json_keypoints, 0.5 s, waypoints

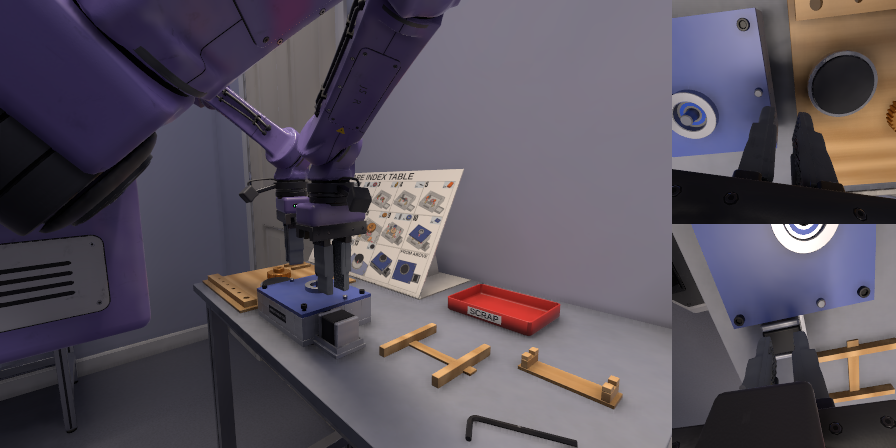R 380 -107 95, 0 0 -100, 100 -5 0, 18. L 424 80 96, 0 0 -100, 30 95 0, 18. Base. Camera 86 -498 253, 61 78 -14, 79 -61 -2
{"right": {"points": [379.9, -107.3, 215.0, 360.8, -106.4, 95.0, 399.2, -108.4, 95.0]}, "left": {"points": [423.9, 80.1, 215.9, 429.7, 98.1, 95.9, 418.0, 61.5, 96.0]}, "base": [0.0, 0.0, 0.000]}

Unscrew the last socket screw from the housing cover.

{"right": {"points": [408.9, -111.1, 214.0, 402.9, -92.8, 94.0, 414.9, -129.4, 94.0]}, "left": {"points": [395.1, 83.4, 213.8, 414.0, 84.1, 93.7, 375.6, 82.3, 93.8]}}
